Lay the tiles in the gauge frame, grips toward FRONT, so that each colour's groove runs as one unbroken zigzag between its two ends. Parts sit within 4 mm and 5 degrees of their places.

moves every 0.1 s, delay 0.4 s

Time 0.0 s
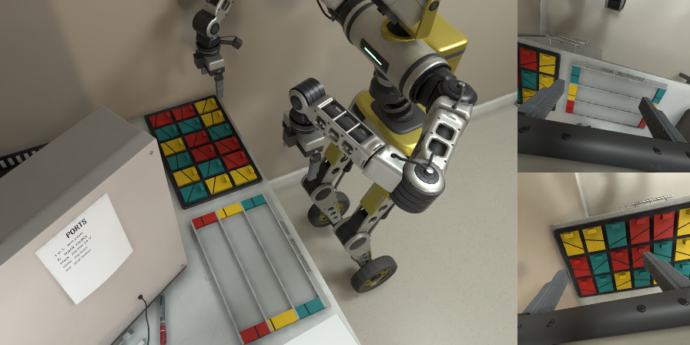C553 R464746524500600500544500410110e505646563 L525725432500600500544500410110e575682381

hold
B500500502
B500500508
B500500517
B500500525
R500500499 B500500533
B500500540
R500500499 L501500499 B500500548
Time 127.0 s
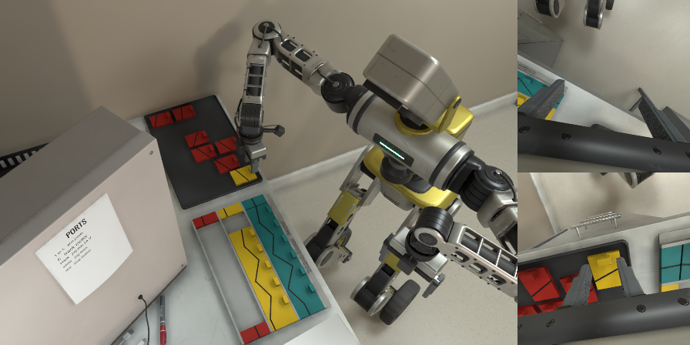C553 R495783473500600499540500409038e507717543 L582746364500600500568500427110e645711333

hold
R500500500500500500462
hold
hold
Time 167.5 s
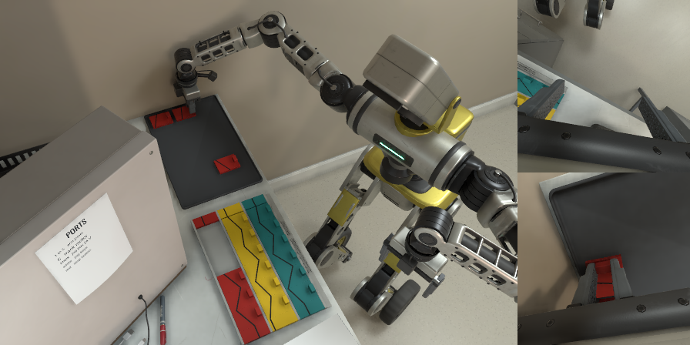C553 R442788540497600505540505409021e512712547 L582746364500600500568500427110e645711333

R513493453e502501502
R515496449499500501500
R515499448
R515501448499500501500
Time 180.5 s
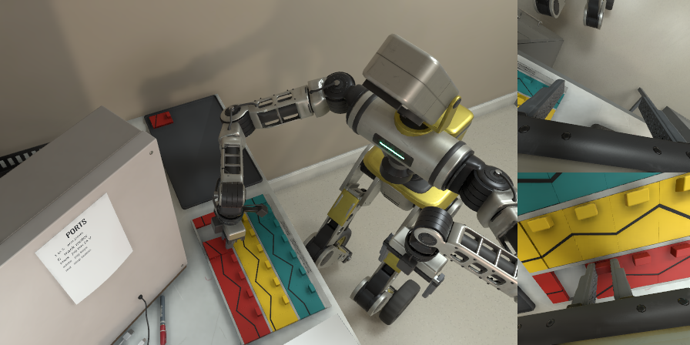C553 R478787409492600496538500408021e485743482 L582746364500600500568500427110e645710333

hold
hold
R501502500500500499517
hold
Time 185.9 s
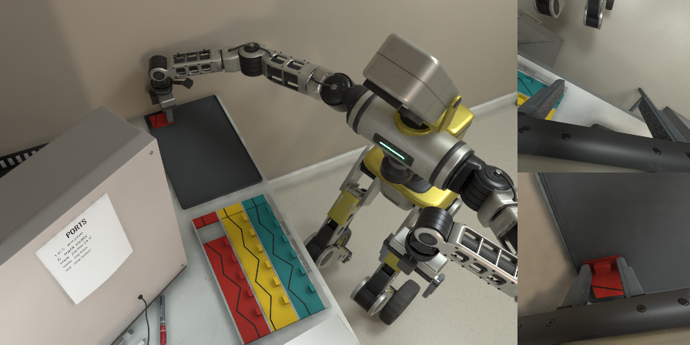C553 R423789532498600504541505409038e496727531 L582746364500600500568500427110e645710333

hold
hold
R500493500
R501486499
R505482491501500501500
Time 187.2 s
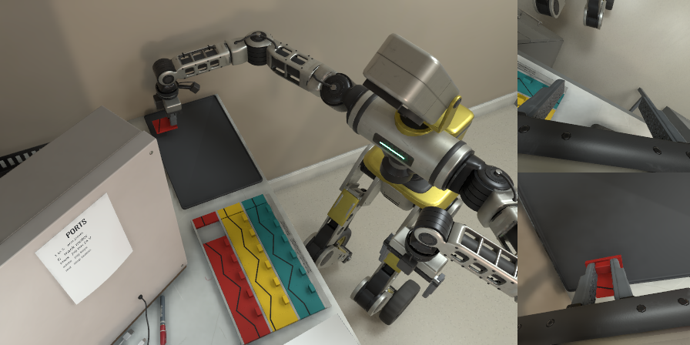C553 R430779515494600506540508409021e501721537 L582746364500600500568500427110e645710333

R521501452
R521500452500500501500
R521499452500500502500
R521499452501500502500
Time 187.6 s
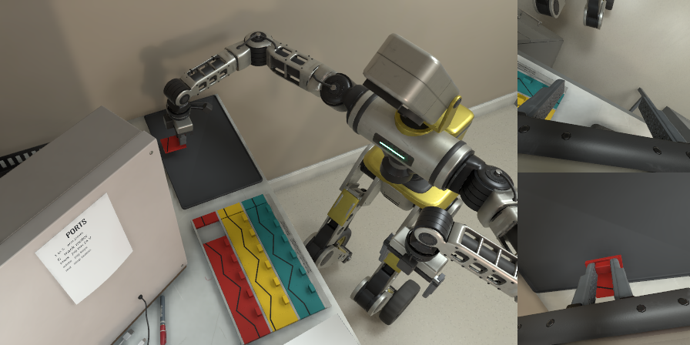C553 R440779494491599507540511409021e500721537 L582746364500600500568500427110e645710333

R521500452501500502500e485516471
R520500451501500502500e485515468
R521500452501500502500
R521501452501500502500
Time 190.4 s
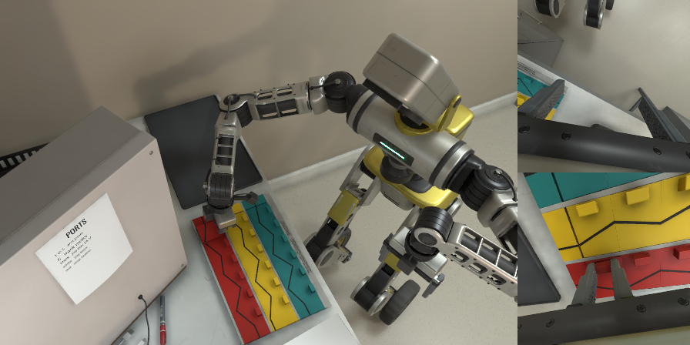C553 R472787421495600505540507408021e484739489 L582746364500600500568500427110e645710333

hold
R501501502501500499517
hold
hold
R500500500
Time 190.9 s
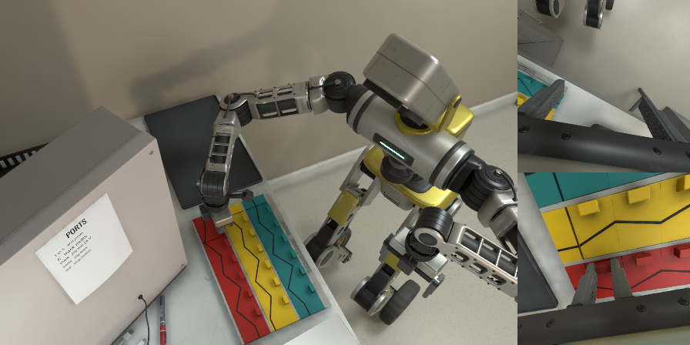C553 R472788421499600503540503408021e484739490 L582746364500600500568500427110e645710333

hold
hold
R500494500
R501487500
R503478499
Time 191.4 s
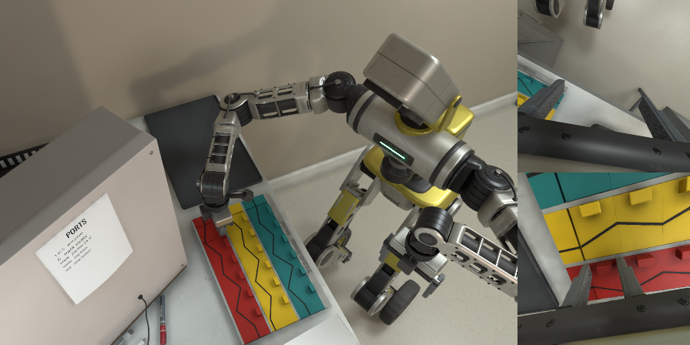C553 R472788422500600504540504408038e484739490 L582746364500600500568500427110e645710333

R507471498
R518467496499500500500e497486497
R529467494498500500532e496479497
R537471493e496476495
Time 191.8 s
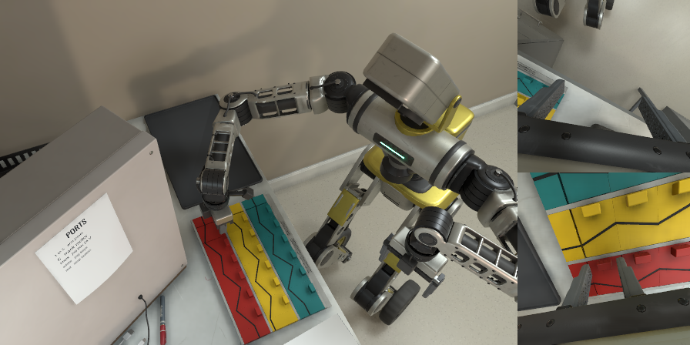C553 R473784422500600504540504408038e484739490 L582746364500600500568500427110e645710333

R542476492499500500500e497476490
R545480491499500500500e498479487
R545483491499500500500e499481484
R539487492499500499500e499483486
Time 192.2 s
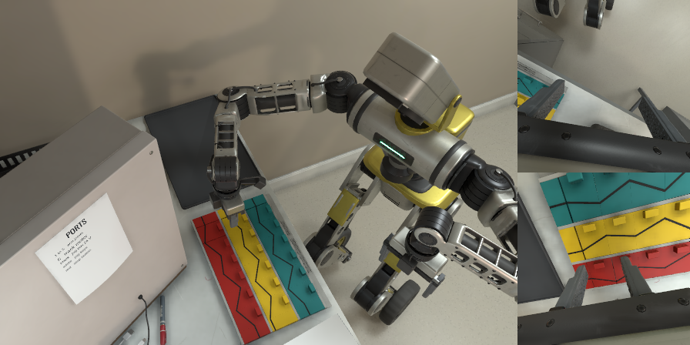C553 R482770419500600502540502408065e482732489 L582746364500600500568500427110e645710333

R531490494499500499500
R521494496
R513496497
R507498498
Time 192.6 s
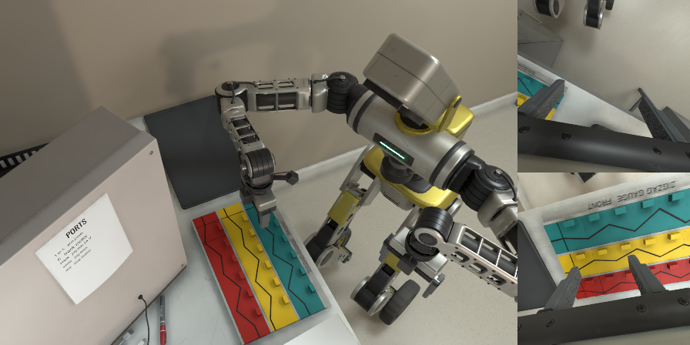C553 R501761416499600501540501408070e481723484 L582746364500600500568500427110e645710333

hold
hold
hold
hold
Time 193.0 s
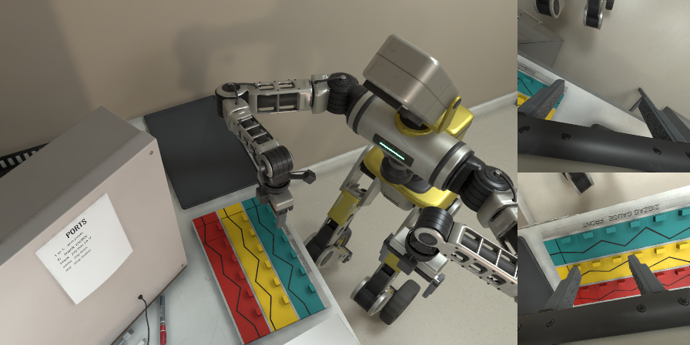C553 R510759414499600500540500408070e482719479 L582746364500600500568500427110e645711333

hold
hold
hold
hold
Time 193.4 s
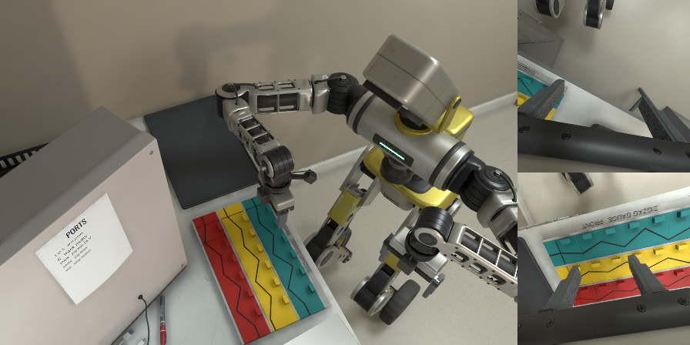C553 R510759414500600500540500408070e482719478 L582746364500600500568500427110e645711333

hold
hold
hold
hold
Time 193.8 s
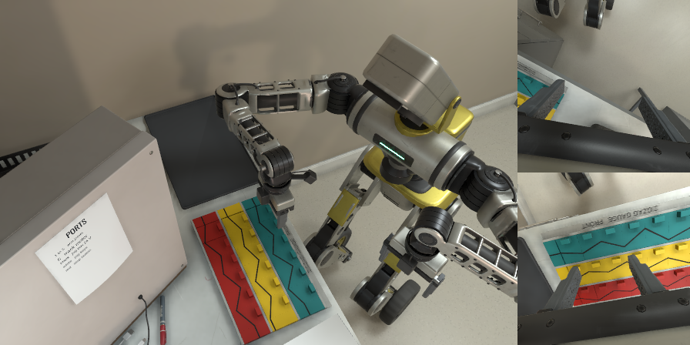C553 R510759414500600500540500408070e482719478 L582746364500600500568500427110e645711333

done
